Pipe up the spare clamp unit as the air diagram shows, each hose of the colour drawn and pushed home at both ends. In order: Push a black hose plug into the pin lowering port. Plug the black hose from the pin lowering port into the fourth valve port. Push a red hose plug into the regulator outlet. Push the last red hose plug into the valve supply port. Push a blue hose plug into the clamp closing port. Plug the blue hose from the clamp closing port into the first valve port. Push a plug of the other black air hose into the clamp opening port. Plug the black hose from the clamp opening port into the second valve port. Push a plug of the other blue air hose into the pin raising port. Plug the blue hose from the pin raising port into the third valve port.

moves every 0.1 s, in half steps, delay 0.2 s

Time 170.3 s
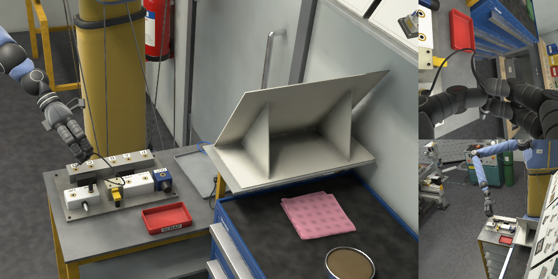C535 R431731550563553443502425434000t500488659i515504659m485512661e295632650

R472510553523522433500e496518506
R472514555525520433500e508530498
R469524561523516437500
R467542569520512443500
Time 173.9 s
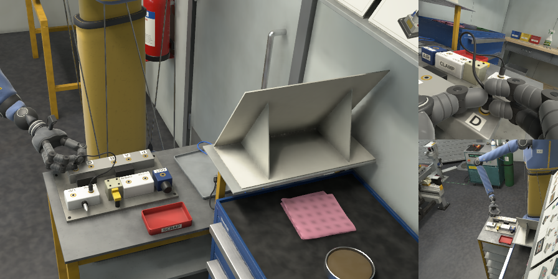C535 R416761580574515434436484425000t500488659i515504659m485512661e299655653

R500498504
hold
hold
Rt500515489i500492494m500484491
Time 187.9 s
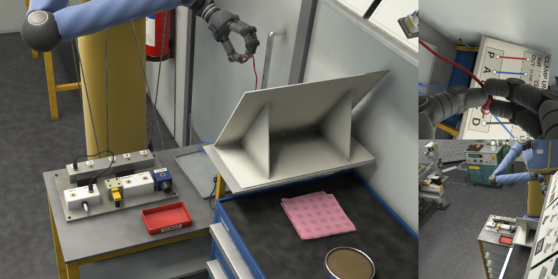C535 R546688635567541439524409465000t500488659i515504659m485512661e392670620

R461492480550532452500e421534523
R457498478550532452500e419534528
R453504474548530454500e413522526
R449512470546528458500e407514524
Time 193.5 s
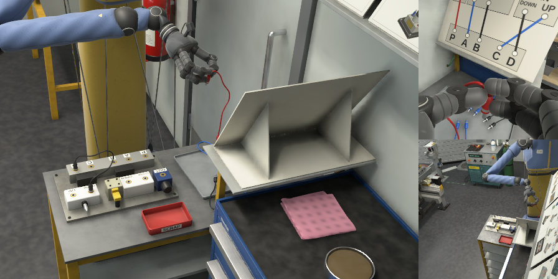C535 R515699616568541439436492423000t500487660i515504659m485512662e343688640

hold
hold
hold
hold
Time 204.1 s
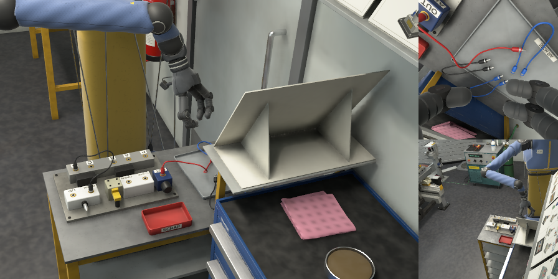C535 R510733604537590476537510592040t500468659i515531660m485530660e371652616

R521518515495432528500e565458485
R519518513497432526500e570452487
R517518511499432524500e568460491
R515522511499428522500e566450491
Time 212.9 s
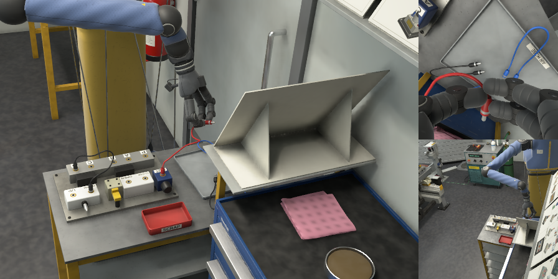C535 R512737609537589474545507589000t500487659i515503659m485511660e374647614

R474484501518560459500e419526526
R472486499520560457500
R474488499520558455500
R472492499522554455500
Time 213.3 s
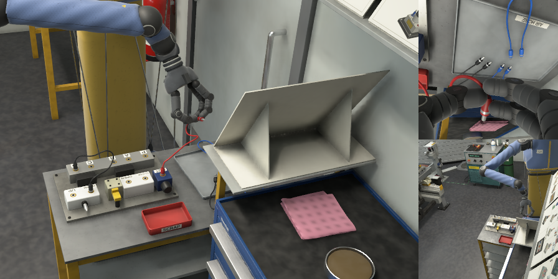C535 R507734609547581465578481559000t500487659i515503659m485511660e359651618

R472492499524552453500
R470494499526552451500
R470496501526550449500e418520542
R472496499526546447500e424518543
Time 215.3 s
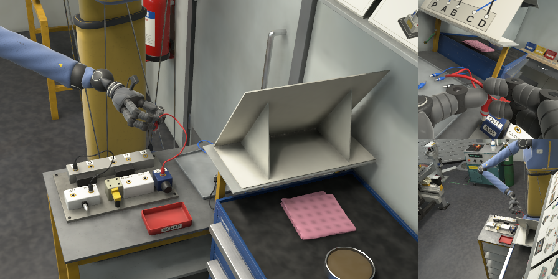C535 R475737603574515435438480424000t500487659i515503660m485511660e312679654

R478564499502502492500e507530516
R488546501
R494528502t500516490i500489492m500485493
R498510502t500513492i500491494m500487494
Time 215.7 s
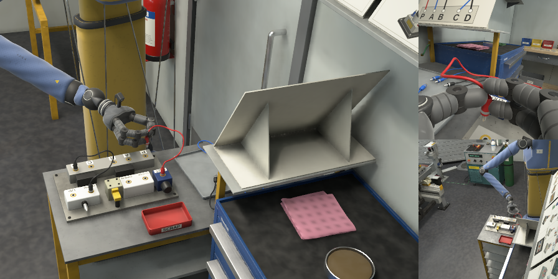C535 R469750602575508434434497425000t500487659i515503660m485511660e312685658

R500502502t500509495i500494496m500490496
Rm500491496
hold
Rt500509495
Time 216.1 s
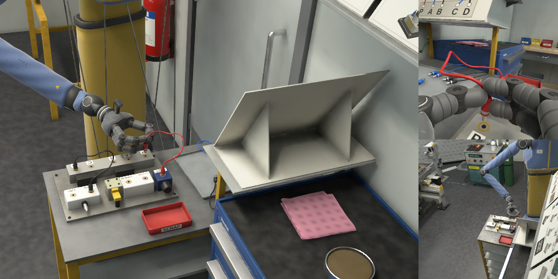C535 R468754602574508434434497425000t500487659i515503661m485512660e313688659

R500496504500500502500
R498500508496500504500
R498506510492500508500
R500510508492500506500
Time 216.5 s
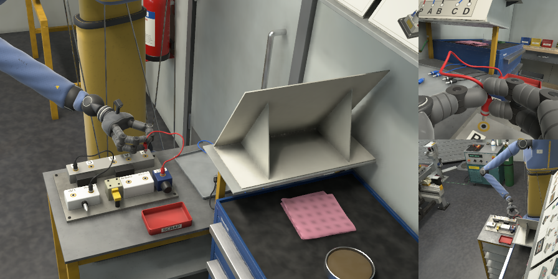C535 R468754602574508434434497425000t500487659i515503661m485512660e313687659

R502508502
R504508500
R504506500
R502506502
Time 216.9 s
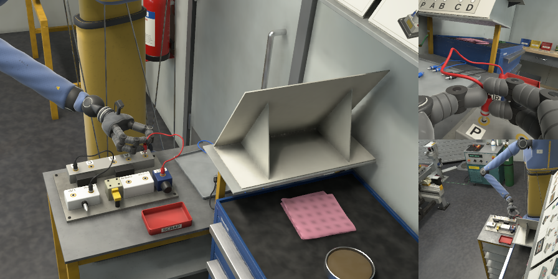C535 R467757603574508433434491426000t500487659i515503661m485512660e314689659

R498508504
R498512504t500510494m500490495
R498518504t500512493i500492495m500489495
R498520504t500513492i500491494m500487494
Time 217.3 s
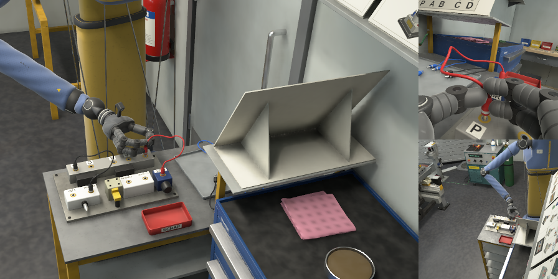C535 R468758602574508433434491426000t500487659i515503661m485512661e314690660

R498518504t500515491i500490493m500486493
R500518504t500516489i500488492m500485492
R502514502t500518488i500487491m500483491
R500502502
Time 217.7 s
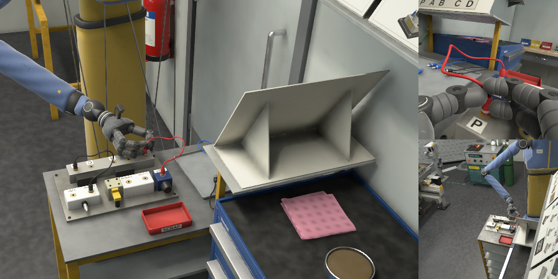C535 R468760602574508433434492426000t500487659i515503661m485512661e315692660

R498496504
R498494504
hold
Rt500517489i500488492m500484492
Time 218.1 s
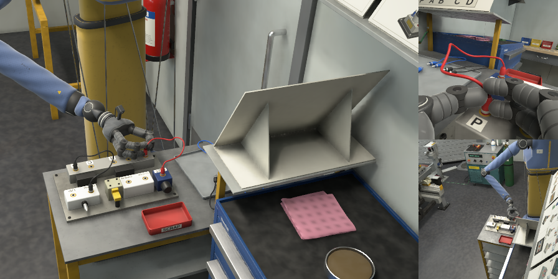C535 R468761602574509433434492426000t500487659i515503660m485512661e315692660

Rt500514491i500491493m500487493
Rt500512493i500493495m500489495
Rt500506495i500499497m500494496
Rt500496499i500511499m500504498
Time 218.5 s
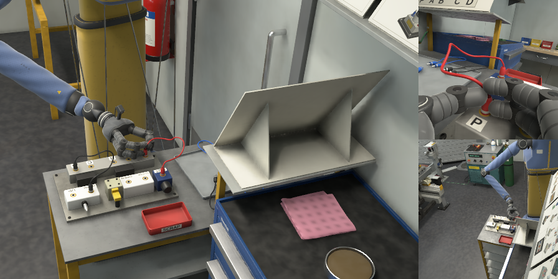C535 R468761602574508433434491426000t500487660i515503660m485511661e315691660

Rt500489499i500518499m500511499
Rt500488501i500520501m500512500
Rt500491500i500513501
Ri500505500m500504500
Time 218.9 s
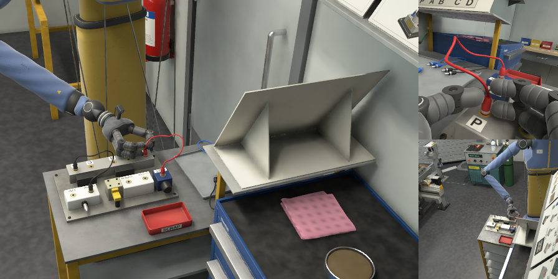C535 R468760602574508433434491426013t500481659i515515659m485517660e315691660

Rt500499499i500501500
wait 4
R498496504
R494494508
R491490512t500496500i500504500m500504500
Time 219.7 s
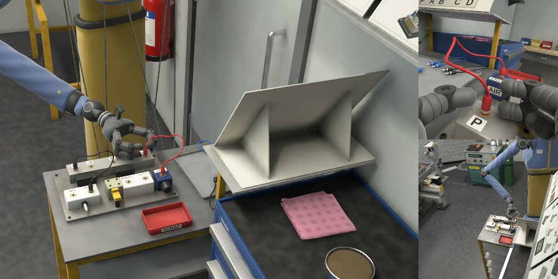C535 R468761602574508433434491426026t500475658i515523660m485524660e315691660

R483480519t500493500i500507500m500507500e484478497
R479470521
R481454519
R487444517
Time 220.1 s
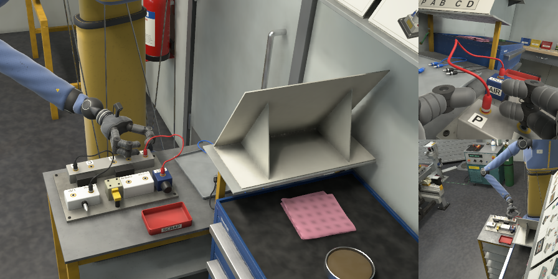C535 R465759605574508433434491426032t500471658i515526660m485527660e313689661

R498436510498498504500
R512434507495496512500
R524420503487496525500
R532410505482492539500e489430466
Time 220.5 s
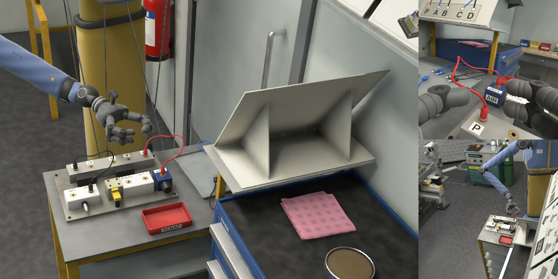C535 R462750608574509433434491426040t500468658i515530660m485530660e308682660

R540414504476488553500
R544428504473484563500
R548448508473478565500
R548460508475476565500
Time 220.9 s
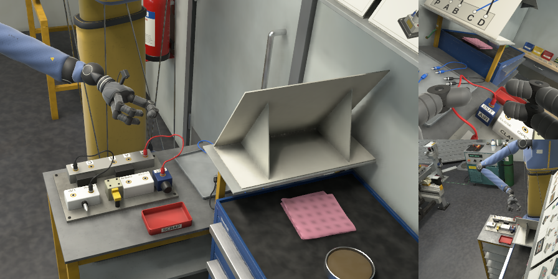C535 R469732608573521435444464426040t500468658i515530660m485530660e306670654

R550472506477474561500
R550480506478472557500e538464456
R548486506480470555500
R548490504482470553500
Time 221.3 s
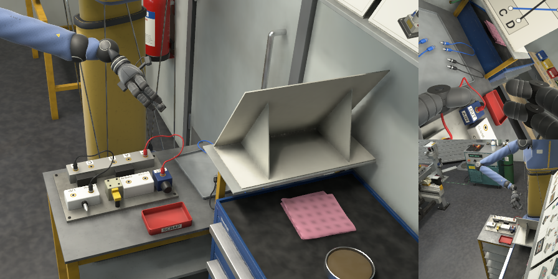C535 R479724608568542440480431430040t500468658i515530660m485531660e310663646

R548494504484468551500
R550496506486466551500
R550498506488464551500
R554500504488460553500
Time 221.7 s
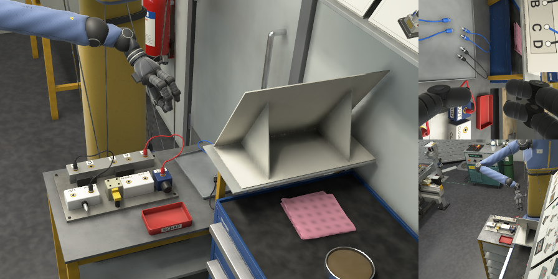C535 R489723609561557446522422442040t500468658i515530660m485531660e323660636

R560500505486454555500e633480438
R562500505488450555500e640472442
R564500505490448554500e644468448
R562502507492446552500
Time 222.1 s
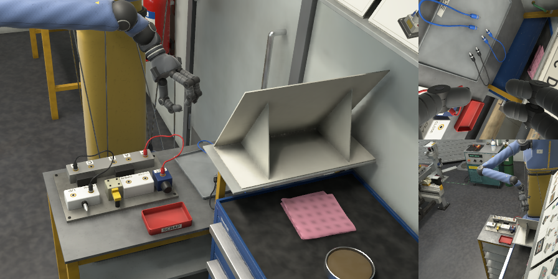C535 R500724609552573455564432464040t500468658i515530660m485531660e346658624

R562504507494444550500
R562510507498440548500
R560516507500440546500
R556524508502438542500e619450485
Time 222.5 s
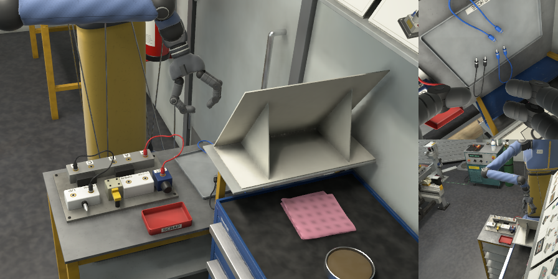C535 R512724610538586467592460500040t500468658i515530660m485531660e374652616

R552528508504436538500e615416485
R546538506508436536500e616406491
R542548506509436532500e618414501
R536566502509440528500e611456511
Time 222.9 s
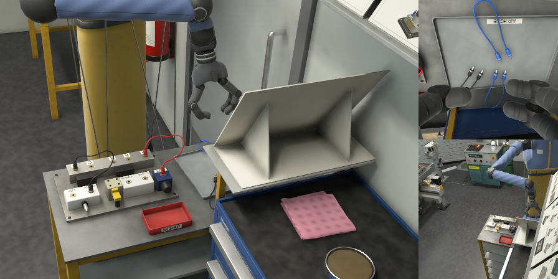C535 R522729610523595480591486538040t500468658i515530660m485531660e400641612

R530584501511448522500e595502518
R524600503509464514500
R520600503504478508500
R512590505
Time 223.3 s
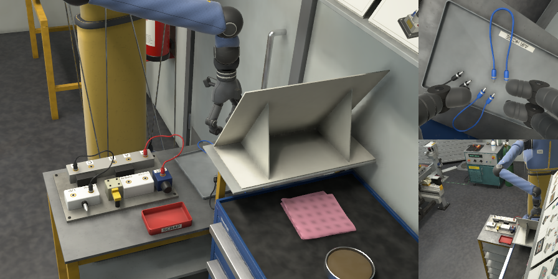C535 R531744611505600495564500577040t500468658i515530660m485531660e423630614

R510574506500498500500
R506550506
R504530504
R504512504
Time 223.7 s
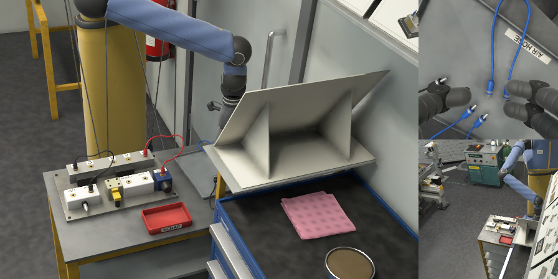C535 R535764611502600499555500583040t500468658i515530660m485531660e432641617

hold
hold
hold
R496510502498500498500t500508500i500495500m500495500
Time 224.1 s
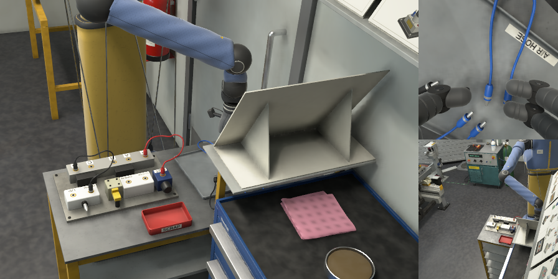C535 R535768611502600498555500583040t500468658i515530660m485531660e433644618

R494522500
R494528502i500495500m500495500
R498524500i500495500m500495500e508512506
R496516496i500496500m500495500
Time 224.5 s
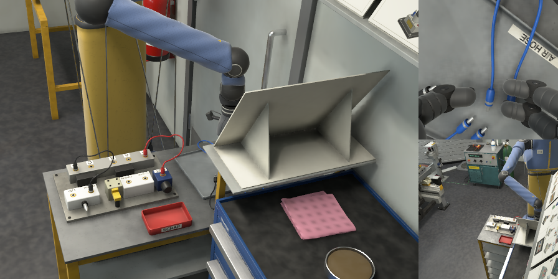C535 R534772611503600498555500583030t500474658i515526660m485527660e432645618

R492508492t500501500
R487504489t500499500m500499500
R487504487t500503498i500496498m500497498
R487502487t500507496i500493497m500493497
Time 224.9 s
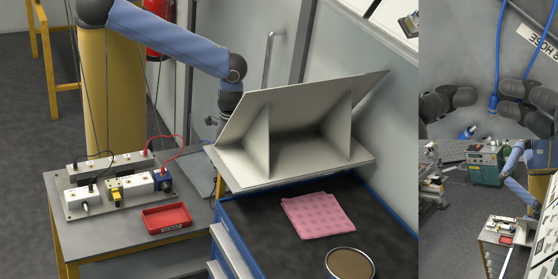C535 R533776609503600498555500583023t500476658i515522660m485522660e432646619

R487504489t500508496i500493497
Rt500499502i500502502m500502502
R498500500i500505503
Rt500500503i500499503m500499502
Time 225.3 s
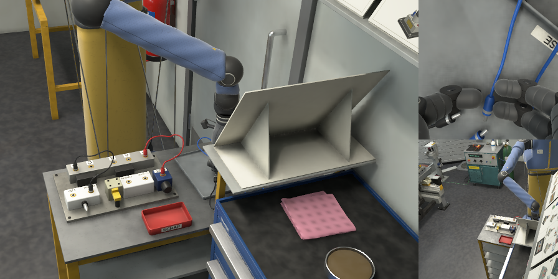C535 R531777606503600498555500583011t500482655i515516657m485516657e430647618

Rt500504501i500496501
Rt500506500i500495500m500495500
Rt500505500i500495500m500495500
Rt500504500i500495500m500495500
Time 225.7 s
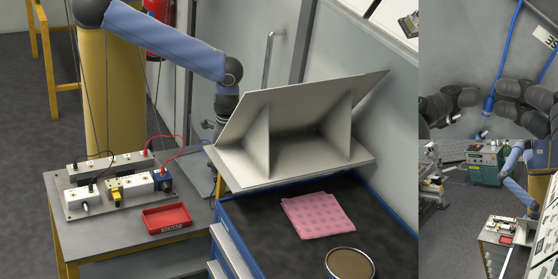C535 R531777606503600498555500583012t500482659i515517660m485517660e430647618

Rt500503500i500495500m500501500
Rt500498500i500494500
hold
Ri500494500
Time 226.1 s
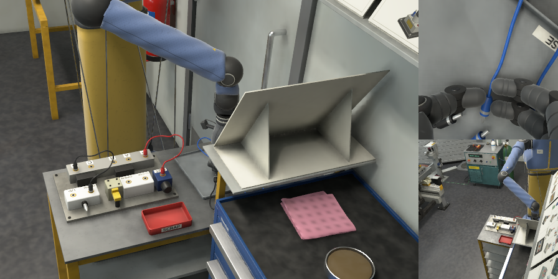C535 R531777606503600498555500583005t500486659i515513661m485514660e430647618

Ri500494499
Ri500494499
Rt500503499i500498499m500498499
Rt500508496i500496497m500494497
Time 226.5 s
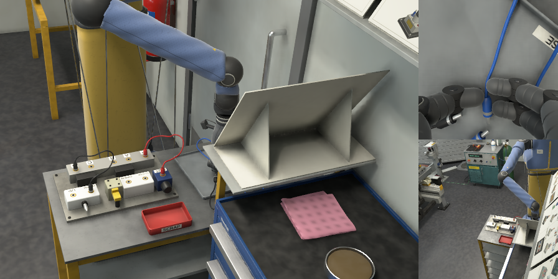C535 R531777606503600498555500583005t500483659i515506660m485516660e430647618

Rt500511494i500494495m500491496
Rt500508497i500495497m500493498
Rt500507496
Rt500508496i500495498m500493498
